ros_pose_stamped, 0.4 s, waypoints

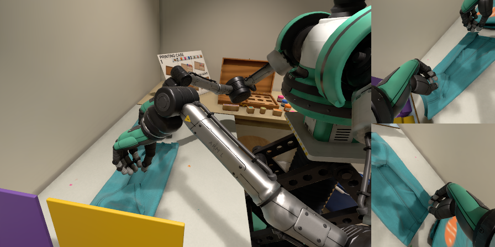R 545 21 83, 0 0 -100, 92 38 0, 3, tips 15 38 124, 21 56 126, 4 56 125, -13 57 122, -27 59 109. L 479 256 123, -1 0 -100, -98 21 1, 3, tips 15 -38 124, 21 -56 125, 4 -56 125, -13 -56 121, -28 -58 109. Base. Camera 307 592 438, 17 -87 -47, -98 -22 5
right_pose: {position: {x: 0.5455, y: 0.0207, z: 0.0835}, orientation: {x: 0.556, y: 0.831, z: 0.000, w: 0.002}}
right_gripper: {position: 0.0034}
right_thumb: {thumb_x: 0.0151, thumb_y: 0.0375, thumb_z: 0.1240}
right_index: {index_x: 0.0208, index_y: 0.0558, index_z: 0.1256}
right_middle: {middle_x: 0.0039, middle_y: 0.0561, middle_z: 0.1251}
right_ring: {ring_x: -0.0127, ring_y: 0.0566, ring_z: 0.1220}
right_little: {little_x: -0.0272, little_y: 0.0585, little_z: 0.1092}
left_pose: {position: {x: 0.4794, y: 0.2558, z: 0.1233}, orientation: {x: 0.629, y: -0.778, z: -0.001, w: 0.004}}
left_gripper: {position: 0.0034}
left_thumb: {thumb_x: 0.0146, thumb_y: -0.0378, thumb_z: 0.1245}
left_index: {index_x: 0.0214, index_y: -0.0561, index_z: 0.1253}
left_middle: {middle_x: 0.0041, middle_y: -0.0562, middle_z: 0.1251}
left_ring: {ring_x: -0.0129, ring_y: -0.0564, ring_z: 0.1211}
left_little: {little_x: -0.0280, little_y: -0.0584, little_z: 0.1089}
base: {forward: 0.0000, left: 0.0000, turn_left: 0.000}

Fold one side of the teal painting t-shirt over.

right_pose: {position: {x: 0.5327, y: 0.0170, z: 0.0828}, orientation: {x: 0.557, y: 0.831, z: -0.001, w: 0.003}}
right_gripper: {position: 0.0347}
right_thumb: {thumb_x: 0.0151, thumb_y: 0.0212, thumb_z: 0.1240}
right_index: {index_x: 0.0208, index_y: 0.0722, index_z: 0.1255}
right_middle: {middle_x: 0.0038, middle_y: 0.0727, middle_z: 0.1250}
right_ring: {ring_x: -0.0127, ring_y: 0.0683, ring_z: 0.1210}
right_little: {little_x: -0.0271, little_y: 0.0718, little_z: 0.1093}
left_pose: {position: {x: 0.4936, y: 0.2404, z: 0.1255}, orientation: {x: 0.607, y: -0.795, z: 0.001, w: -0.001}}
left_gripper: {position: 0.0337}
left_thumb: {thumb_x: 0.0145, thumb_y: -0.0217, thumb_z: 0.1245}
left_index: {index_x: 0.0214, index_y: -0.0718, index_z: 0.1252}
left_middle: {middle_x: 0.0041, middle_y: -0.0726, middle_z: 0.1250}
left_ring: {ring_x: -0.0129, ring_y: -0.0728, ring_z: 0.1216}
left_little: {little_x: -0.0280, little_y: -0.0739, little_z: 0.1090}
